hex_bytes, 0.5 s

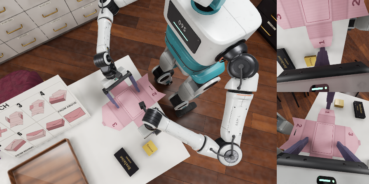R -89 935 259, 37 82 -45, -78 0 -63, 128. L 44 936 86, 6 99 -8, 79 0 61, 0. Base. Camera 1793, -3 95 30, 100 3 0

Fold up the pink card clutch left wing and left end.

8008008008008008000008397F86B2800800800FFF800800800
